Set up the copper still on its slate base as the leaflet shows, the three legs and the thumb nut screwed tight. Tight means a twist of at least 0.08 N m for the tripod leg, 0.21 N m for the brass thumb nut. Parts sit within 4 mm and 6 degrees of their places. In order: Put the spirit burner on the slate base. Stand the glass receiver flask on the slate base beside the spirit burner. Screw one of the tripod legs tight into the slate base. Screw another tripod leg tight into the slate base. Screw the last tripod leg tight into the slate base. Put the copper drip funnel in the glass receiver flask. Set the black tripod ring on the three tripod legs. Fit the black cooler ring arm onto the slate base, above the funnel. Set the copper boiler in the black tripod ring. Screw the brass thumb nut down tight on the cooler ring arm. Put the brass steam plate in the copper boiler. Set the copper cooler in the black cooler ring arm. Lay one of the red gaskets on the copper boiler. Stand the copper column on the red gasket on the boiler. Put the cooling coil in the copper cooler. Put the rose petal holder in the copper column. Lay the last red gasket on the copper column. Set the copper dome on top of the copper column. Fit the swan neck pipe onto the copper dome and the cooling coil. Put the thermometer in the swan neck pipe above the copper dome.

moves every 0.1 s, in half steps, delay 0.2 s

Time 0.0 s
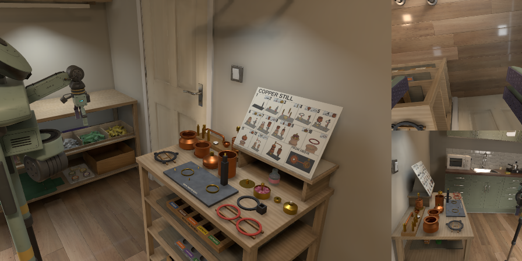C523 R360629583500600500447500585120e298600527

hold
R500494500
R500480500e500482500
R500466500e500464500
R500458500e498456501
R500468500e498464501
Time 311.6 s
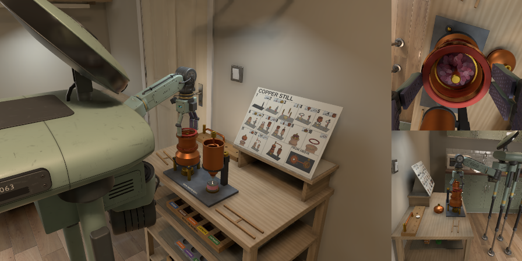C523 R492624543500600500560500580090e436593479

R501502497
R501506497
R501510497
R500510500
R500510500
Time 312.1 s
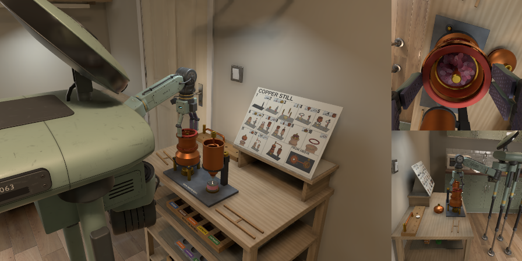C523 R493626542500600500560500580090e435593479

R500508500
R500500500
hold
hold
hold
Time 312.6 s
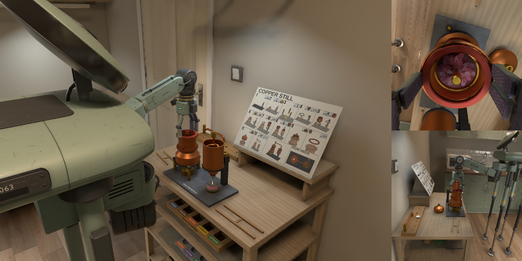C523 R493626543500600500560500580090e435594479

hold
hold
R500498500500500500514
R500498500500500500510
hold
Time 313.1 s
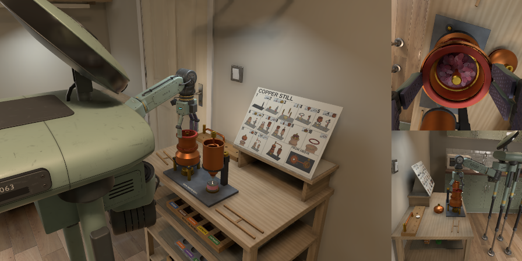C523 R493626543500600500560500580091e435594479

hold
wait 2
R500490500
R500482500
R502476499
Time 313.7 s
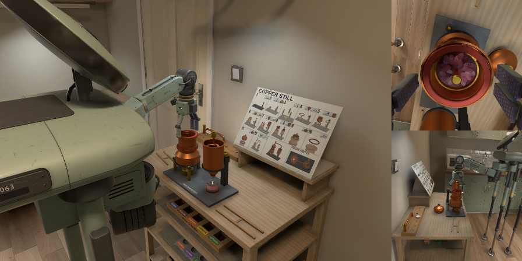C523 R493626543500600500560500580100e436593479

R500478500
R500486500
R500494500
hold
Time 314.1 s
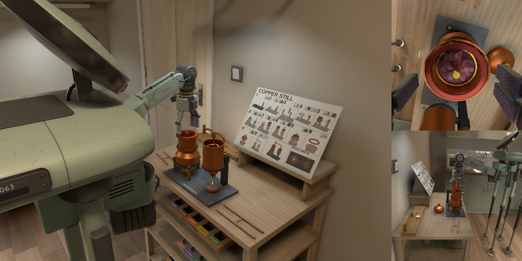C523 R493621543500600500560500580100e437592479

hold
hold
B502503500
B506508500
B510515500
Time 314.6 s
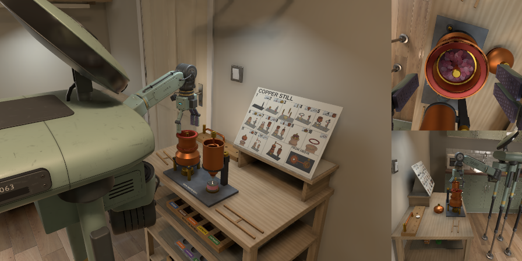C523 R493621543500600500560500580100e437591479

B514521500
B517527500
B520531500
B523535500
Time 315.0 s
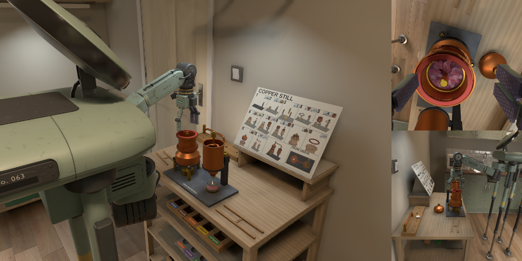C523 R492621554500600500560500580100e436591489

B525538500
B527541500
B527542499
B528543499
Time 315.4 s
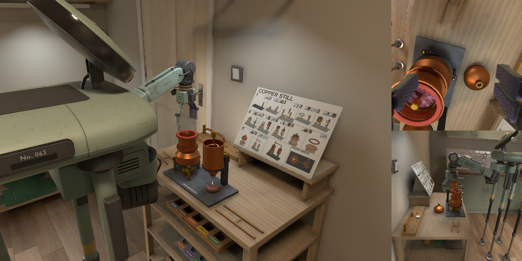C523 R491621571500600500560500580100e435591508

B528542500
B528542500
B525539500
B523536500
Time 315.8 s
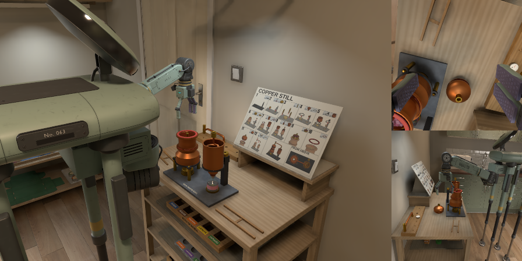C523 R489621593500600500560500580100e434591529

B521532500
B518527500
B514521500
B510516500
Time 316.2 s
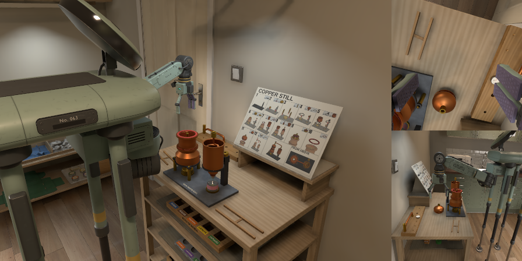C523 R488621610500600500560500580100e432591546

B507510500
hold
hold
hold
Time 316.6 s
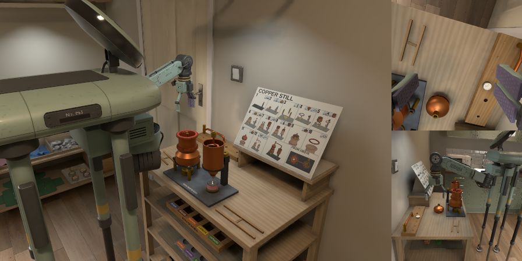C523 R488621615500600500560500580100e432591551

hold
hold
hold
hold
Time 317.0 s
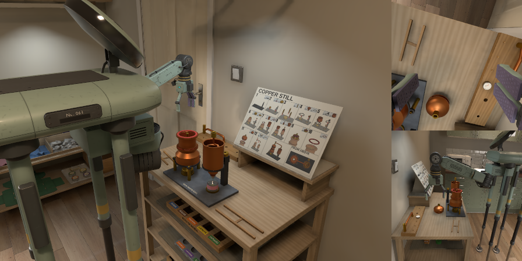C523 R488621615500600500560500580100e432591551

R504494494
R512490485500500500460
R519496472499494496460e489490493
R527510458495488493460e479488489
R537526444494480489460e471498491
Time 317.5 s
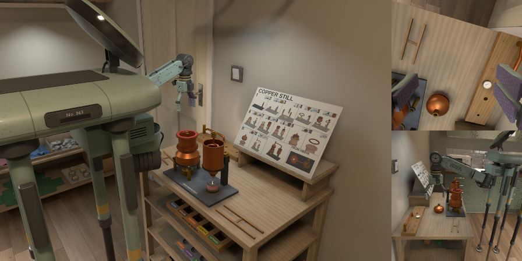C523 R489620613501600500560500580099e431590551

R549536431493476488460e466516494
R553542425493474486461e467528497
R556544420491474486500e469530497
R557546419493476486500e471528496
